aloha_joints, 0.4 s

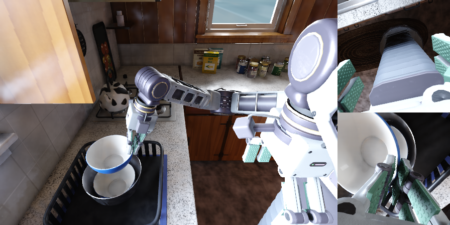R joints 57 40 -38 100 58 -103 114, 653 -240 222, 34 9 -94, -91 -24 -35, 8. L joints 100 23 -67 116 -69 110 -82, 352 -7 355, 0 0 -100, 0 -100 0, 112. Torso joints 406. Camera 530 166 643, 0 -82 -58, -100 0 0
[1.742, 0.403, -1.169, 2.020, -1.210, 1.914, -1.430, 1.00, 1.002, 0.706, -0.656, 1.747, 1.017, -1.790, 1.983, 0.07, 0.406]

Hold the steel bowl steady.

[1.743, 0.403, -1.168, 2.021, -1.209, 1.913, -1.429, 1.00, 1.014, 0.683, -0.673, 1.736, 1.003, -1.779, 2.006, 0.00, 0.406]
